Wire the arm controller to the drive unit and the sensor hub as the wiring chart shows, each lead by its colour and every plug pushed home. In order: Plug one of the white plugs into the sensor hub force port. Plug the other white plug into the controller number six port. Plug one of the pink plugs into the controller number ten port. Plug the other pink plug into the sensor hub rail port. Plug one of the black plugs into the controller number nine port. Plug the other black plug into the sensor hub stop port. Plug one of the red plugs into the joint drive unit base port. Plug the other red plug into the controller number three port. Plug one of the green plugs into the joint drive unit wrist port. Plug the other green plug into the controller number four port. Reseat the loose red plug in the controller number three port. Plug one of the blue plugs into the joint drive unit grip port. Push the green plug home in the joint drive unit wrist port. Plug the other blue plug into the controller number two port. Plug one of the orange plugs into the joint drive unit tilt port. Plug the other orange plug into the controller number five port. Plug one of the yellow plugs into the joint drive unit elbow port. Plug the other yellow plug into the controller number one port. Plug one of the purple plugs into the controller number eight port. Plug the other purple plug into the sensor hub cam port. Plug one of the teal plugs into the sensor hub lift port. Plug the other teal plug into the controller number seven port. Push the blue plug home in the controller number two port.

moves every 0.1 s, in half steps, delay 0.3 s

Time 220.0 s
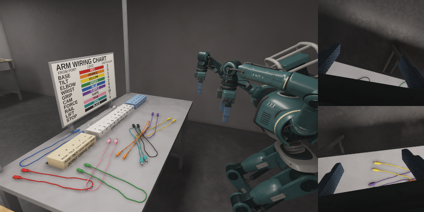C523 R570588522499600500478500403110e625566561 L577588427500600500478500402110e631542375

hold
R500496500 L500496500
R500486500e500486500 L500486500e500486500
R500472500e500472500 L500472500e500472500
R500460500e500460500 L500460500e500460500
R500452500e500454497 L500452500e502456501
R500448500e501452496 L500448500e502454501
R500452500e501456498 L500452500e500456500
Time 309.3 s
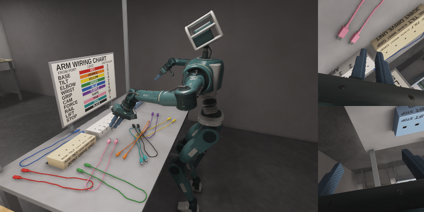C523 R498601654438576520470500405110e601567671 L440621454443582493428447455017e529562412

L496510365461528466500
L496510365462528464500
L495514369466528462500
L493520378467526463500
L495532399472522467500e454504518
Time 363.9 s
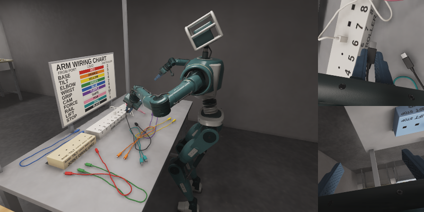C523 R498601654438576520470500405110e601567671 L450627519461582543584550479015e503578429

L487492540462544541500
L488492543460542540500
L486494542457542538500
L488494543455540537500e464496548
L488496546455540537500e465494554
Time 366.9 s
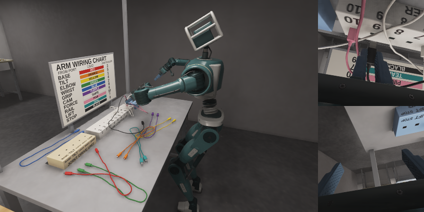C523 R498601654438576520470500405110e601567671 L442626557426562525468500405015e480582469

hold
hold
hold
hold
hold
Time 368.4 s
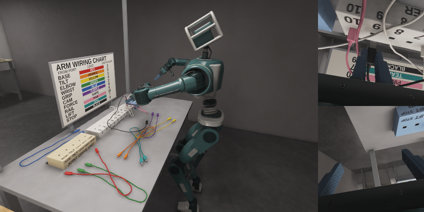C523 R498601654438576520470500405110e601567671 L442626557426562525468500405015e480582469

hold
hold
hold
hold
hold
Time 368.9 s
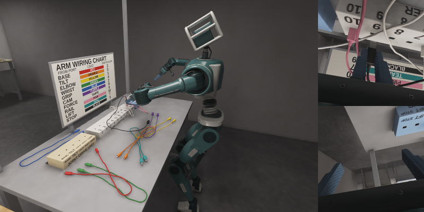C523 R498601654438576520470500405110e601567671 L442626557426562525468500405015e480582469

hold
L490500503501502506500
L481502506503502510500e500500503
L474508508504500511500e501506506
L471512509504500511500e501510508
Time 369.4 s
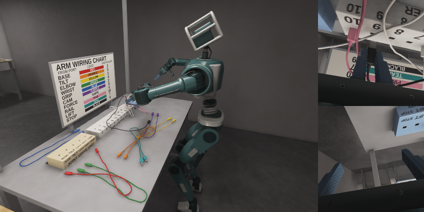C523 R498601654438576520470500405110e601567671 L442626557426562525468500405015e480582469

L480522507504500508500e502514507
L490524503
L499524502502500501500
L502520501
L504516501
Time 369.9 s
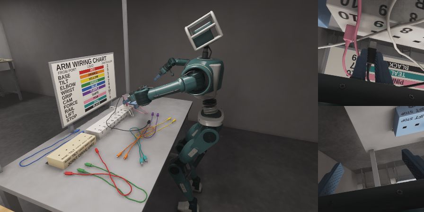C523 R498602654438576520470500405110e601567671 L436628559421554528468501405015e481584471

L503512500
L497508500
L494510501
L496512502
L497514500
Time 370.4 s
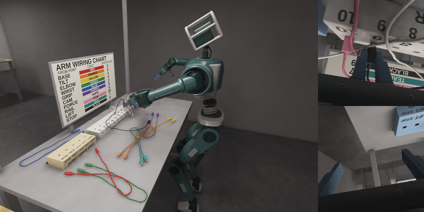C523 R498601654438576520470500405110e601567671 L436633560420553528468501405015e481586471

L499518502
L500524500
L500526500
L500526500
L500520500
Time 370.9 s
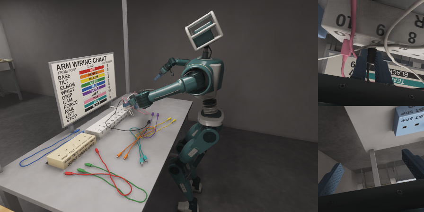C523 R498601654438576520470500405110e601567671 L436635560420553528468501405015e482588472

hold
hold
L497502500500500500500
hold
hold
hold
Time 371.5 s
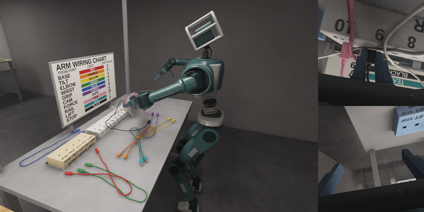C523 R498601654438576520470500405110e601567671 L436636560419552528468501405015e482589472

L500500500
hold
hold
hold
L500500500500500500515
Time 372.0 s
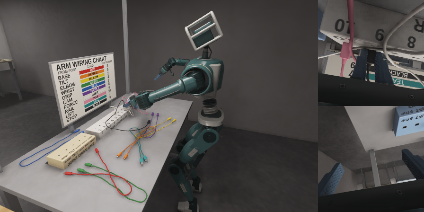C523 R498601654438576520470500405110e601567671 L436636560419552528468501405015e482589471

hold
hold
hold
L503500500
L512502497498502496500
L524498491
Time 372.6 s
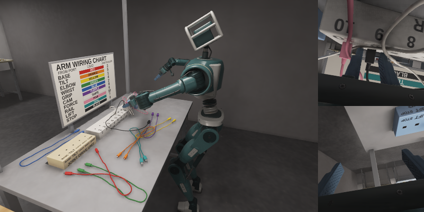C523 R498601654438576520470500405110e601567671 L436636559419552528468501405030e482589471

L540480483498500496500
L551464475
L556452464498500493500e500474463
L555448449497500488500e503462450
L544450428495498484500e511458431
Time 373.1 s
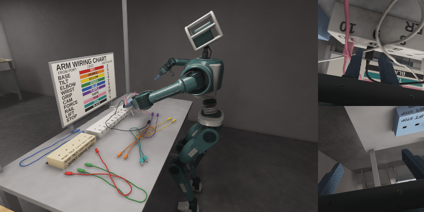C523 R498601654438576520470500405110e601567671 L442633557421554528467501406030e483588469

L527456406493498480500e524452413
L513464388492498477500e540444393
L505466376492500474500
L497464373490500473500
L490460373492498474500
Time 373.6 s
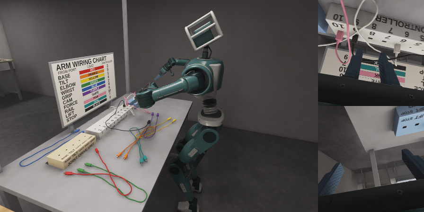C523 R498601654438576520470500405110e601567671 L453621539429566525468501405030e485579453

L487462373492498474500
L486464375492498474500
L480462376490498473500
L475462379492500474500
L475464389492500477500
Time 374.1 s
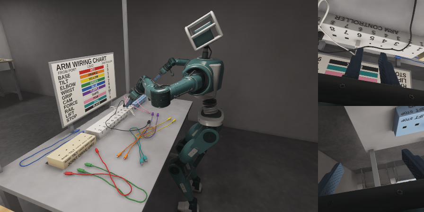C523 R498601654438576520470500405110e602567671 L452612506446582519468501405030e503566426

L477470403493500480500
L483478425493498482500
L489486447494498488500
L495492474496500495500
hold
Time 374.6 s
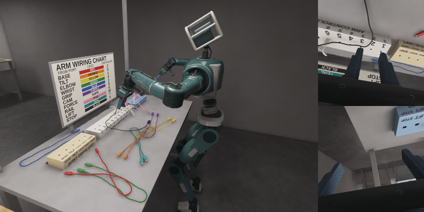C523 R498601654438576520470500405110e602567671 L446602477464592513469501405030e517562417

hold
hold
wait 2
B500502500
B500504500
B500508500
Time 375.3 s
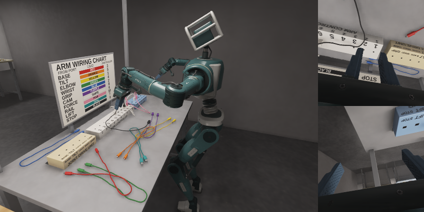C523 R498601654438576520470500405110e601567671 L445601472468594511469501405030e517561417

B500511499
B500514499
B500517499
B500520500
B500522499
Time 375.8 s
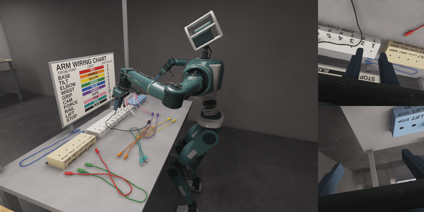C523 R497601651438576520470500405110e601567668 L443601469468594511469501405030e516561414

B500525499
B500527499
B500530499
B500532499
B500534499
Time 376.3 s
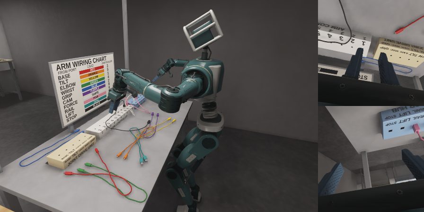C523 R494602640438576520469500405110e598567658 L440601459468594511469500405030e513562404

B500535499
B500537498
B499538498
B499539499
B500540499
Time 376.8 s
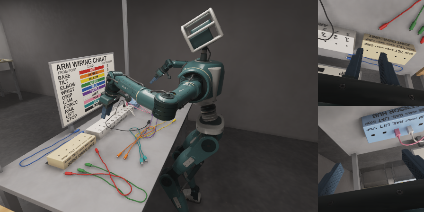C523 R489601626438576520469500405110e593567642 L435601444468594511469501405030e507562388

B500540499
B500541498
B500541498
B500541498
B500540499
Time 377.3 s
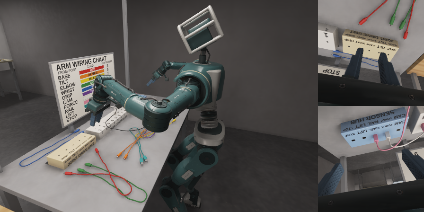C523 R483602605438576521468500405110e587567622 L427601424468594511468501405030e500561369

L500500500 B500540499
B500539499
B500538498
B500537498
B500535499
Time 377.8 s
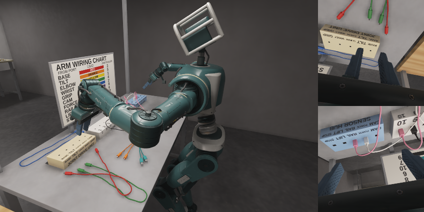C523 R477601585438576521468500405110e581567601 L420601404468594512467501405030e493562349

B500533499
B500531499
B499529499
B499527499
B500524499
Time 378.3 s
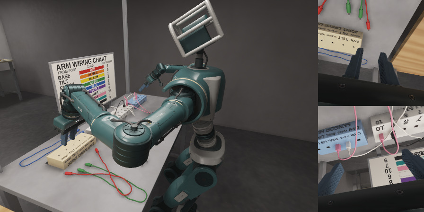C523 R471601568438576521467500405110e576567583 L414601387468594512467501406030e486562331

B500522499
B500519499
B500516499
B500513500
B500510500
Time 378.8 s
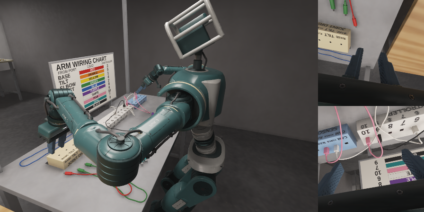C523 R468601556438576521467500406110e572567570 L410601376468594512467501406030e481562318

B500507500
B500504500
hold
hold
hold
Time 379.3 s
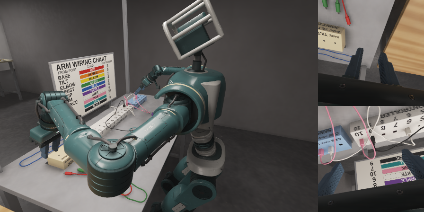C523 R466601550438576522467500406110e570567564 L407601370468594512467501406030e479562312

R504506491509492492460
R510514480518484483460
R514522471526474475460
R519528467534468468460
R523530459537462460460
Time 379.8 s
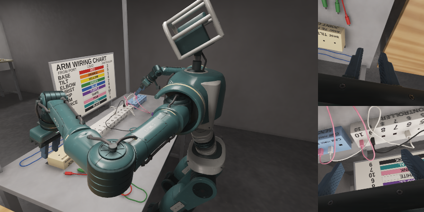C523 R467602549440577522471505405103e569568564 L407601370468594512467501406030e479562312

R523532455538456456460
R523532452537454453460
R526534452534454451467
R526532452530452450500
R527532450528452449500e422512484
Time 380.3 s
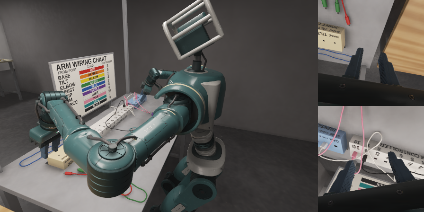C523 R472610538459586531510538408058e556575564 L407601370468594512467501406030e479562312

R527532450524452448500e420492483
R526532455521452445500e422474484
R527536457519452444500e421470479
R524542461516454445500e422468474
R521550468511458448500e432468474
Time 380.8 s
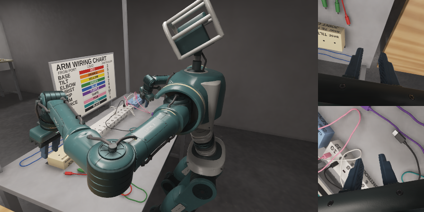C523 R478619525485590541565540436030e536580561 L407601370468594512467500406030e479561312

R519554481506462455500e447466478
R513550492503472465500e460476480
R508540499502480474500e472482487
R504522501501490486500e484492491
Re494494495
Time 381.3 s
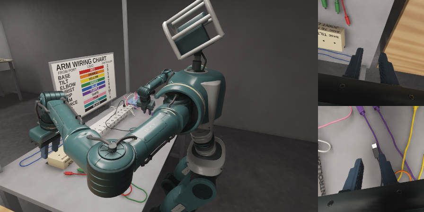C523 R484630518506587549594511469030e518572555 L407601370468594512467501406030e479561312

R501500498
hold
hold
hold
R494520498499500502500e492500494
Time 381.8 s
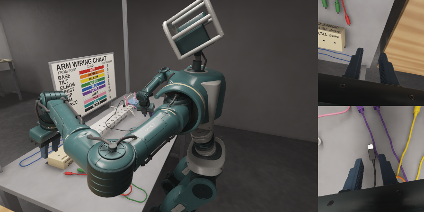C523 R485635517512585551597499477030e513569553 L407601370468594512467501406030e479561312

R486542495497500500500e484500491
R484556495497498500500e482510487
R486558495
R492548497499500502500
R498534499
R507516498499500502500
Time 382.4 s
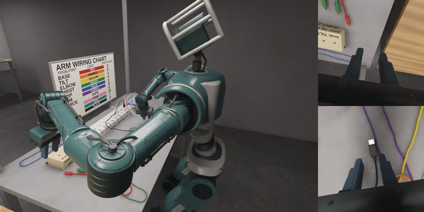C523 R483642517512586550598499478030e511570551 L407601370468594512467501406030e479561312

R515504496
R521498495
R521500495
R515500496
R510500497
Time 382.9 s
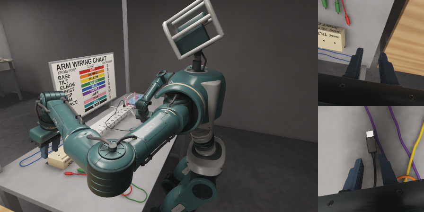C523 R483650516511586549598500478030e510574550 L407601370468594512467501406030e479561312

R500500500
R490500503500500500495
R485498504
R486498502
hold
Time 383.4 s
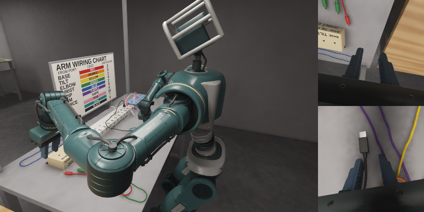C523 R487650515511586549598500478030e511574550 L407601370468594512467501406030e479561312

hold
hold
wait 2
R504500508503508500500
R509500519503514500500
R510500527502512501500
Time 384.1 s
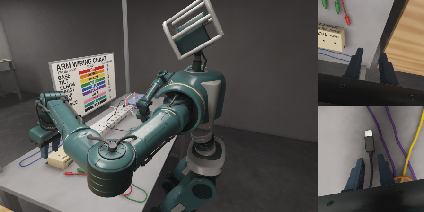C523 R484650516511586549598500478025e511574550 L407601370468594512467501406030e479561312

R510500530502508501500
R508500526
R506502522
hold
R502500504
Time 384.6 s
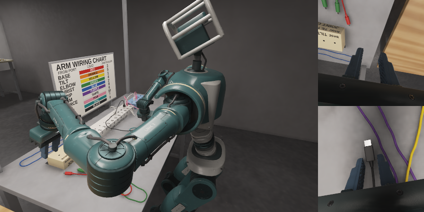C523 R486650520515586550595501470025e514574552 L407601370468594512467501406030e479561312

hold
R500500500500500500475
hold
hold
hold
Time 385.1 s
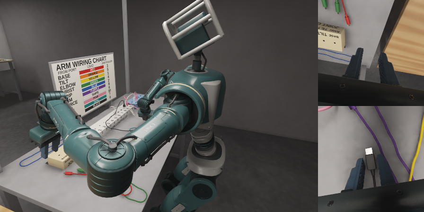C523 R487650523515585550595501470024e516573554 L407601370468594512467501406030e479561312

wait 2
R498486499
R498468499500502503500
R500450503501504506500e510472510
R504440511500506507500e524466518
R509430532498510516500e553458529
